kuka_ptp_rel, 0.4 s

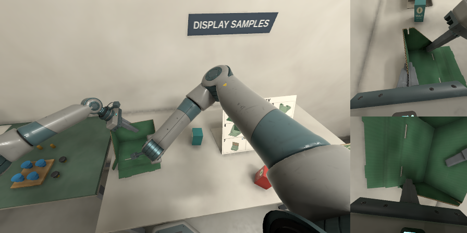R joints 89 5 -128 115 39 -74 37, 553 18 30, 55 2 -83, 83 3 55, 0. L joints 66 39 -77 89 96 -61 -46, 654 110 94, 3 -57 -82, -100 -5 0, 2. Torso joints 804. Base. Head -11 45. Camera 137 -15 682, 69 -14 -71, -20 -98 0

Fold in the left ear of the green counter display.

R: PTP_REL {A1 1.08, A2 -6.60, A3 5.87, A4 -5.27, A5 14.48, A6 2.28, A7 -4.99}
L: PTP_REL {A1 0.02, A2 -0.04, A3 -0.01, A4 0.00, A5 -0.03, A6 -0.01, A7 0.06}
L: GRIP(0.0)
